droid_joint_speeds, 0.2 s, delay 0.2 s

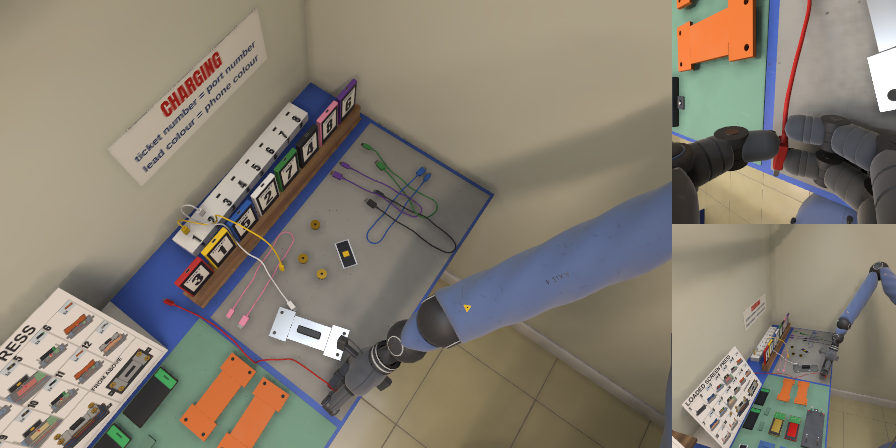R joints 36 123 -76 134 -10 4 -115, 425 -603 853, 56 24 -79, -59 -55 -59, 2, tips 0 -15 159, 15 10 160, -15 10 161. Torso joints 596. Base. Camera 427 -610 1880, -8 -35 -94, -98 19 1

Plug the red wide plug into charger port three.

[0.00, 0.00, 0.00, 0.00, 0.00, 0.00, 0.00, 1.00, 0.000, 0.000, 0.000, 0.000, 0.000, 0.000, 0.000, 0.000, 0.000, 0.000, 0.000, 0.000, 0.00]
